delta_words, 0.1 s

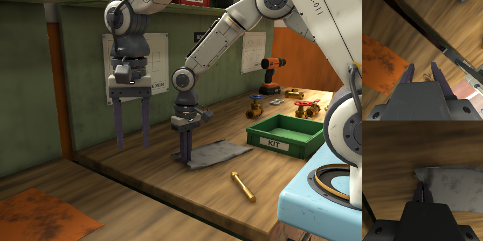R 16 373 818, 1 100 2, 77 -2 64, 3. L -99 225 581, 0 100 0, 99 0 12, 41. Camera 1237, 0 29 96, 100 -1 0

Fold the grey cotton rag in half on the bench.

R right 3 up 5 away 1 close 1 L right 0
